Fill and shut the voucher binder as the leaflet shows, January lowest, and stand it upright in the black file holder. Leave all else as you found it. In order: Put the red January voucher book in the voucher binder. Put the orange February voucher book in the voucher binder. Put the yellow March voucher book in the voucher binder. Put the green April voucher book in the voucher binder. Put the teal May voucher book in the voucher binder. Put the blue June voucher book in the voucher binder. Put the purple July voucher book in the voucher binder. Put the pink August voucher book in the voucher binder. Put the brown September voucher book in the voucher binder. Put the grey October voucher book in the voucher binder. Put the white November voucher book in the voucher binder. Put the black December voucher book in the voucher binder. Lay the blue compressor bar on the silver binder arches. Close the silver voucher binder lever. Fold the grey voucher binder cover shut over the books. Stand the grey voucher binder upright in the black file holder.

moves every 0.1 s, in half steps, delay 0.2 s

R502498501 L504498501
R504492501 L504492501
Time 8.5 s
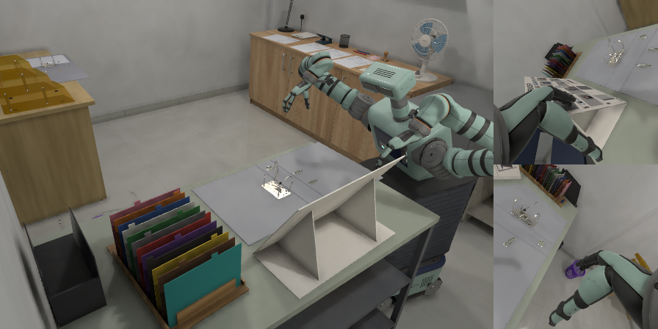C532 R557654609500600500407500464081t513490603i518589604m503590605e578638687 L615648495500600500593500536081t513510603i518411604m503410605e702632479

R505480504499500502500e506484502 L506480502499500502500e512470514
R505466504e513466504 L510468503e524446524
R509456505e518452504 L511458504e522432524
R508450502e516448503 L508452502499500502500e517426524
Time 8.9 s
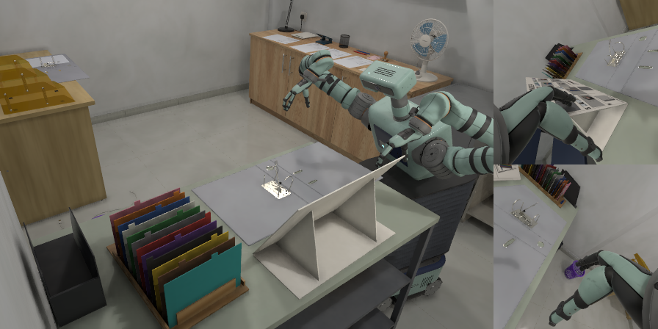C532 R557651609500600500407500464081t513490603i518589604m503590605e579637687 L615645495500600500593500536081t513510603i518411604m503410605e703630481

R502448501499500502500e516446501 L504448501e514422523
R500452500e516448501 L502452501e510426520
R499458502e514450502 L502458501e508432515
R502456501e515450500 L502456501e508434515
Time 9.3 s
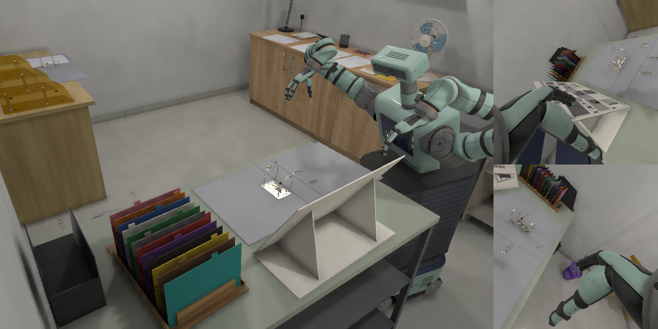C532 R558640609499600500407499464081t513490603i518589604m503590605e583625688 L617634496499600500593501536081t513510603i518411604m503410605e708613487

R502458501e515452500 L502458501e506436514
R501460503e514454502 L504458501e506438514
R501458503e513454500 L502458501e503436516
R502460501e513454500 L502460501e503438516
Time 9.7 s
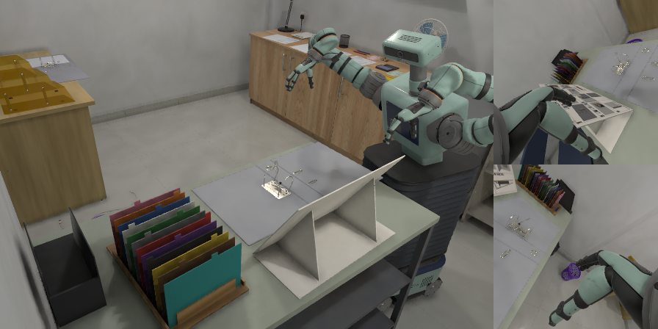C532 R558631609499600500407499464081t513490603i518589604m503590605e587613688 L617625496499600500593501536081t513510603i518411604m503410605e711598491

R500460500e511454497 L502460501e501440515
R500462500e511458499 L502462501e500442513
R500462500e511456499 L502462501e500440513
R500458500500500500500e511452497 L500458500e498438514
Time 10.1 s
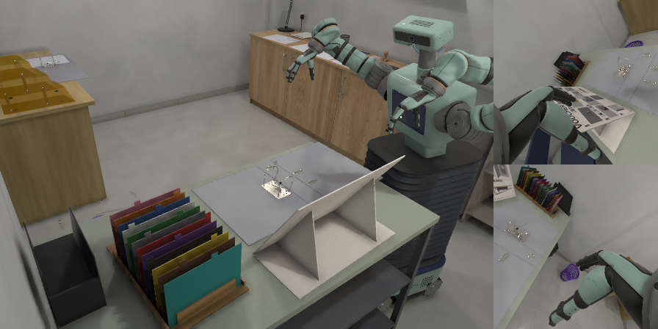C532 R558622609499600500407499464081t513490603i518589604m503590605e590602689 L617617496499600500593501536081t513510603i518411604m503410605e712585494

R501458503e513452498 L500456500e497438516
R499460502e511454497 L501458503500500500500e497442516
R500462500e509458497 L499460502e496446513
R500464500500500500500e509458497 L500464500e494448511
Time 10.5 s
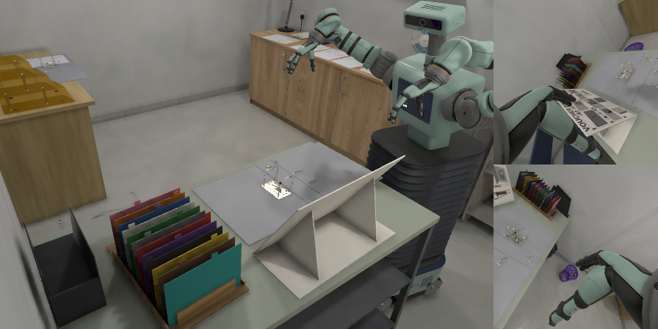C532 R557614609499600500407499464081t513490603i518589604m503590605e593591689 L616608496499600500593501536081t513510603i518411604m503410605e713571498

R500468500e509458499 L500468500500500500500e495448509
R500476500e507464498 L500476500e493452508
R499486502499500497500e505478497 L500486500e494472505
R497496501 L500496500500500500500
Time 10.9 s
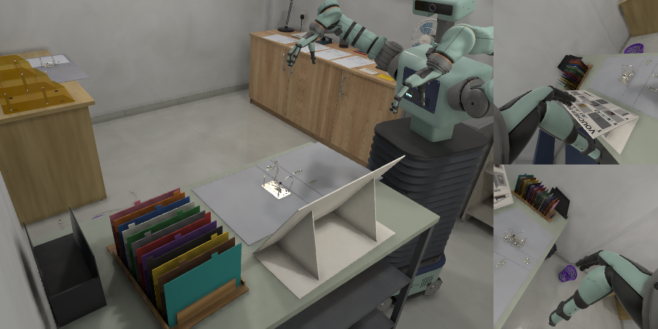C532 R557607609499600500407499464081t513490603i518589604m503590605e595581688 L616601496500600500593500536081t513510603i518411604m503410605e712559500

R498498499500500500500
hold
hold
hold
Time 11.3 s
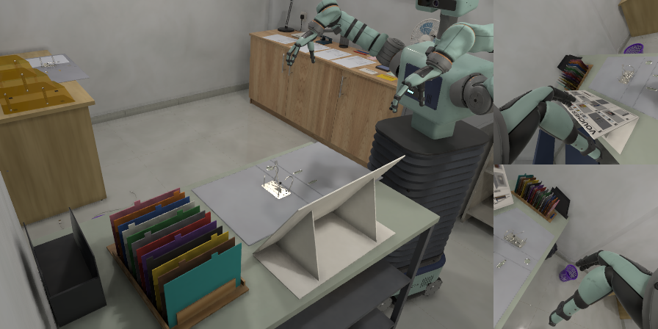C532 R556607609501600500407501464081t513490603i518589604m503590605e596579688 L615601495501600500593499536081t513510603i518411604m503410605e711556501

B500499501
B500495504
B501489510
B502482516
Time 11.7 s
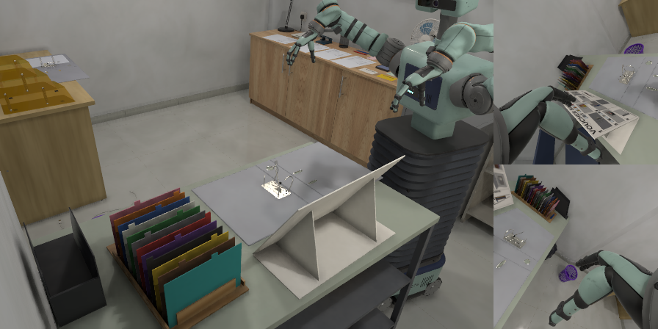C532 R556606608500600500407500464081t513490603i518589604m503590605e596579688 L616601495500600500593500536081t513510603i518411604m503410605e712556501

B503476521
B503470527
B504464532
B505458537
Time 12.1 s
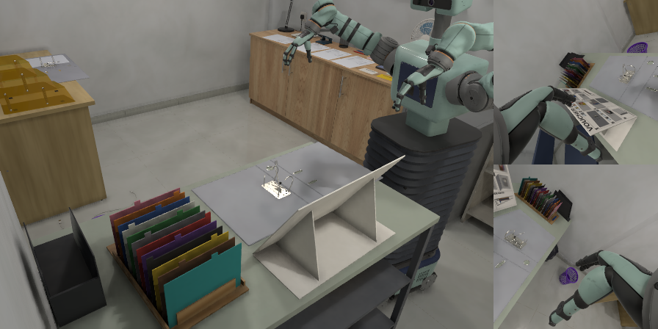C532 R552606608500600500409501459081t513490603i518589604m503590605e589579690 L618601499500600500591500542081t513510603i518411604m503410605e713555509

B506453541
B507449546
B508445550
B508440553
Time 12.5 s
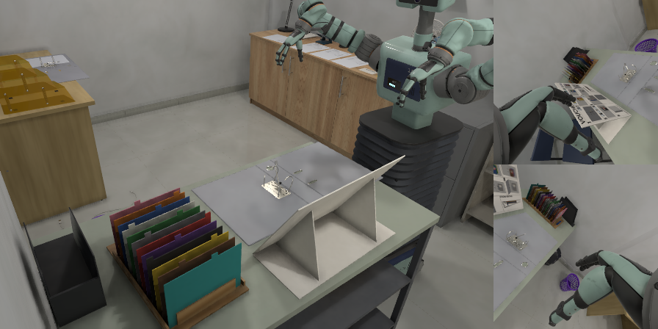C532 R543606608500600500415500447081t513490603i518589604m503590605e566579694 L623600509500600500584500554081t513510603i518411604m503410605e716556533

B508437555
B509435558
B510433560
B510431562
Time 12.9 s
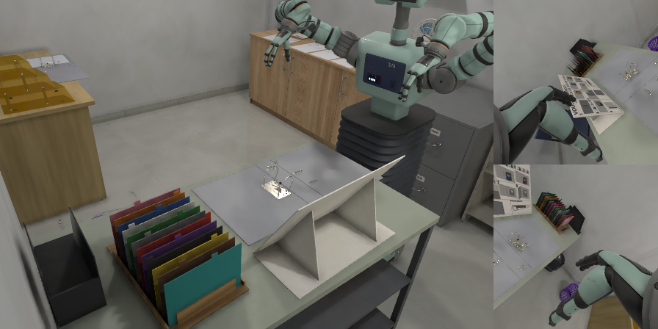C532 R532606606500600500424500435081t513490603i518589604m503590605e546579695 L626600520500600500575500566081t513510603i518411604m503410605e715556554

B510430563
B510429562
B510430562
B510431562
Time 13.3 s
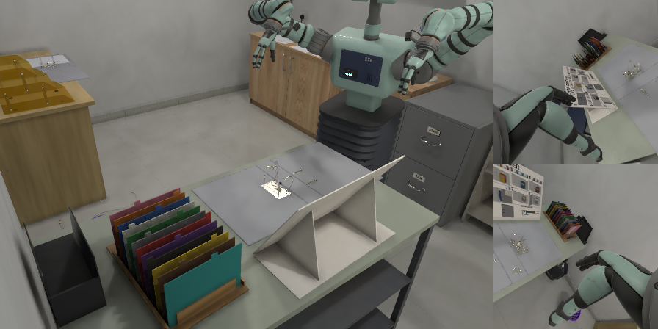C532 R520606601500600500438500421081t513490603i518589604m503590605e516579691 L629600535500600500561500579081t513510603i518411604m503410605e709556585

B510432560
B510434558
B509438556
B508441553
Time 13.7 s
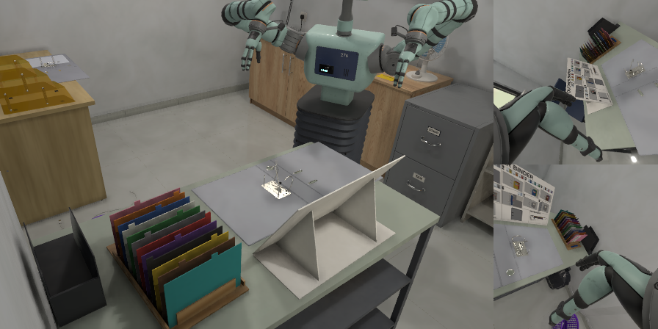C532 R508606595500600500454500411081t513490603i518589604m503590605e488579682 L627600550500600500545500589081t513510603i518411604m503410605e697556614

R506496502 B507444550
B507448546
B506453542
B505458537
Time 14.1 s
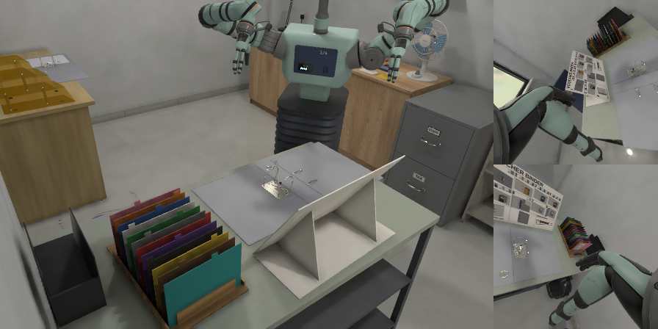C532 R499606587500600500469500405081t513490603i518589604m503590605e465579669 L625600562500600500530500595081t513510603i518411604m503410605e683556638

B505464532
B504470527
B502475522
B502482516
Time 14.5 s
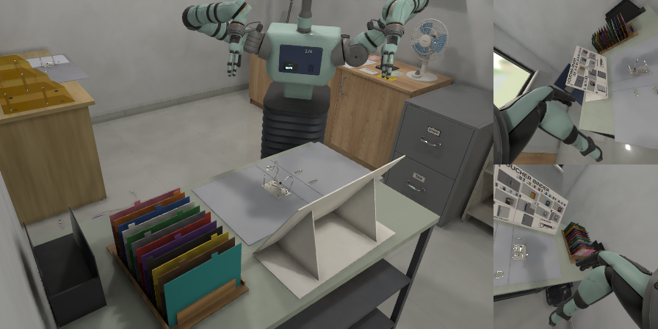C532 R494606581500600500480500402081t513490603i518589604m503590605e450579658 L621600570501600500520500598081t513510603i518411604m503410605e670556652

B502489510
L506498502 B500494505
B501496504
B503492508
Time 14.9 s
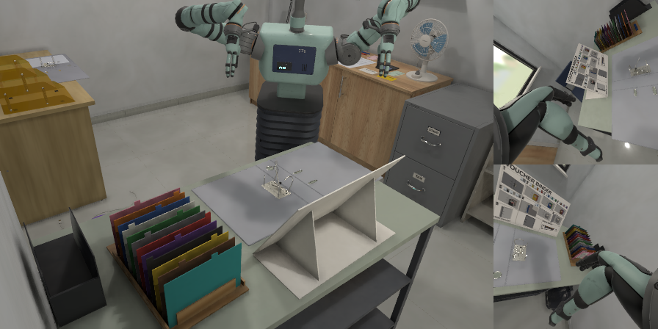C532 R492606579500600500484500401081t513490603i518589604m503590605e444578652 L620600573500600500515500599081t513510603i518411604m503410605e664556659

B506486515
B509479522
B511472528
B514465534
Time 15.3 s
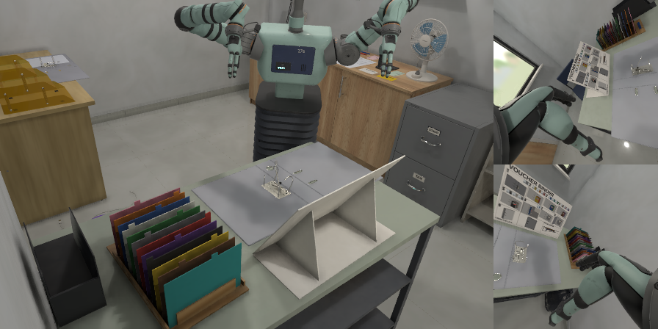C532 R493606574500600500489500401081t513490603i518589604m503590605e439579645 L621600574500600500511500599081t513510603i518411604m503410605e659555662

B517460540
B519455546
B521450550
B523446554
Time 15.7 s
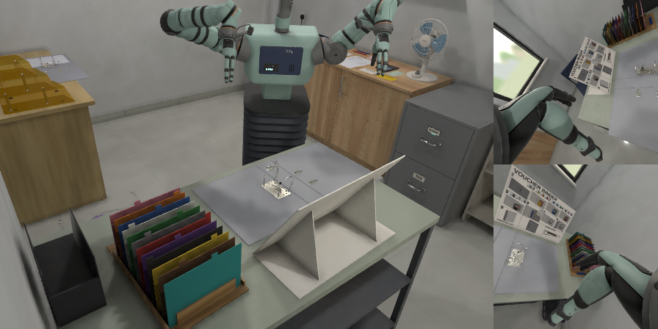C532 R490606564500600500499500400081t513490603i518589604m503590605e431579632 L617600577500600500500500600081t513510603i518411604m503410605e649555667

B525443558
B526440561
B527438563
B528437565
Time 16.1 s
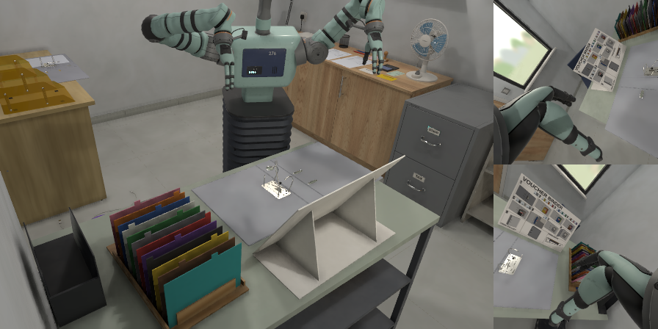C532 R489606546500600500516500401081t513490603i518589604m503590605e420579604 L612600581500600500483500599081t513510603i518411604m503410605e629556675

B528436565
B528437565
B528438564
B527438563
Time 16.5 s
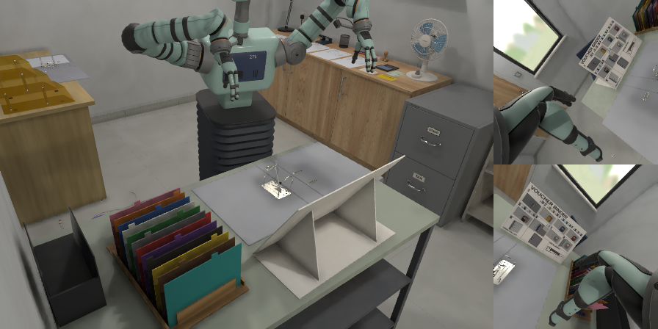C532 R492606525500600500536500407081t513490603i518589604m503590605e413579569 L605600584500600500464500593081t513510603i518411604m503410605e603556679

B526440561
B525443558
B523447554
B521451549
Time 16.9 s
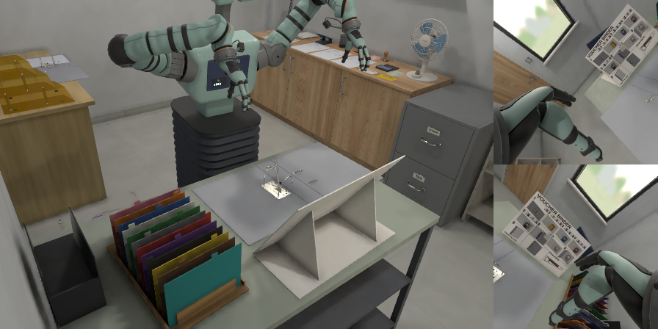C532 R498606506500600500553500415081t513490603i518589604m503590605e413579533 L598600585500600500446500584081t513510603i518411604m503410605e577556679

B519456544
B516461540
B514467534
B511473527
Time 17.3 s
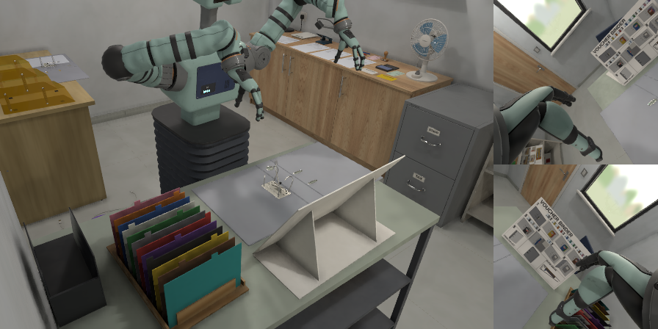C532 R507606490500600501566501425081t513490603i518589604m503590605e419579500 L592600585500600501433500575081t513510603i518411604m503410605e554556674

B508479521
B506485515
B503492508
hold
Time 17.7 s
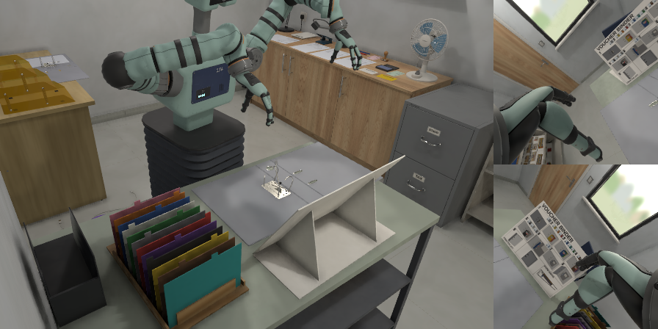C532 R511606485500600501571500430081t513490603i518589604m503590605e423578488 L590600585500600500428500570081t513510603i518411604m503410605e545556671

hold
hold
hold
hold
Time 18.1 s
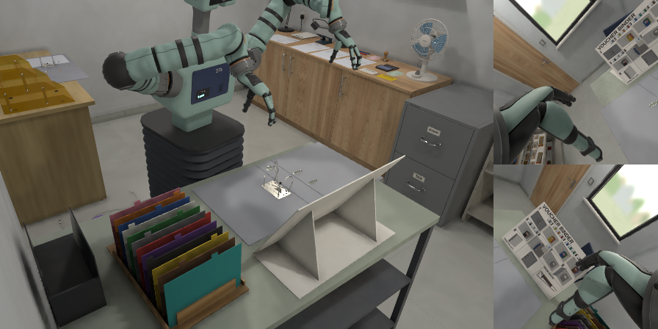C532 R512606485500600500572500430081t513490603i518589604m503590605e423578488 L590600586500600500428500570081t513510603i518411604m503410605e545556671

hold
hold
hold
hold
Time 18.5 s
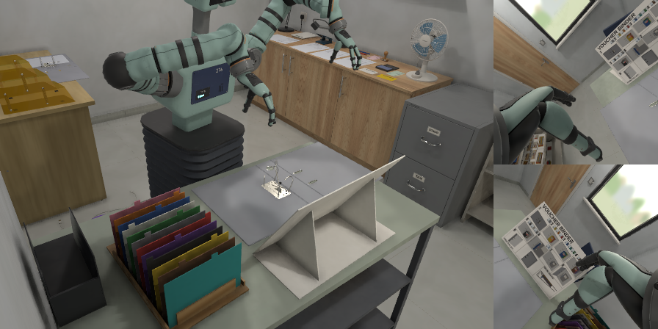C532 R512606485500600500572501430081t513490603i518589604m503590605e423579488 L590600586500600500428500570081t513510603i518411604m503410605e545556671

hold
R499500504505500497500
R501504509512502495500
R506506514519506492500e499506497
